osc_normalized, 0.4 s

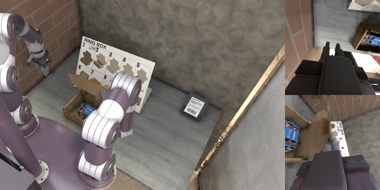R 380 16 1095, 54 83 -13, 23 0 97, 6. L 352 356 1064, -1 0 -100, 0 -100 0, 21. Base. Camera -202 -430 2056, 56 24 -79, 49 -87 9

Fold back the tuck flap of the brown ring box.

[-0.007, 0.001, -0.045, 0.001, -0.266, 0.007, 0.91, 0.000, 0.000, 0.000, 0.000, 0.000, 0.000, 0.56, 0.000, 0.000, 0.000]
